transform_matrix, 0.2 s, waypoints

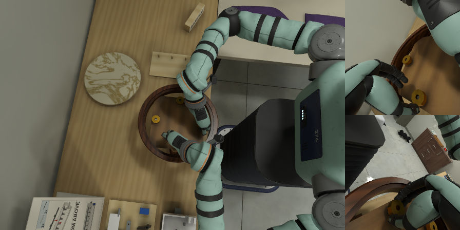R 394 -8 1000, 0 0 -100, -44 90 0, 21, tips 12 21 104, 21 55 106, 5 55 105. L 471 70 1025, 0 0 -100, -87 50 0, 39, tips 12 -13 104, 20 -65 106, 6 -65 105. Base. Camera 484 191 1841, 1 -25 -97, -99 -11 2
right matrix: -0.896 -0.443 0.002 0.394 -0.443 0.896 -0.003 -0.008 -0.001 -0.003 -1.000 1.000; gripper: 0.021; thumb: 0.012 0.021 0.104; index: 0.021 0.055 0.106; middle: 0.005 0.055 0.105
left matrix: -0.500 -0.866 0.005 0.471 -0.866 0.500 0.001 0.070 -0.003 -0.004 -1.000 1.025; gripper: 0.039; thumb: 0.012 -0.013 0.104; index: 0.020 -0.065 0.106; middle: 0.006 -0.065 0.105
base: 0.000 0.000 0.000

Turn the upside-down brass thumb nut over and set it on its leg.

right matrix: -0.896 -0.443 0.002 0.393 -0.443 0.896 -0.003 -0.008 -0.001 -0.004 -1.000 0.992; gripper: 0.007; thumb: 0.014 0.035 0.101; index: 0.019 0.047 0.104; middle: 0.005 0.050 0.103
left matrix: -0.500 -0.866 -0.001 0.472 -0.866 0.500 -0.007 0.070 0.006 -0.003 -1.000 1.025; gripper: 0.040
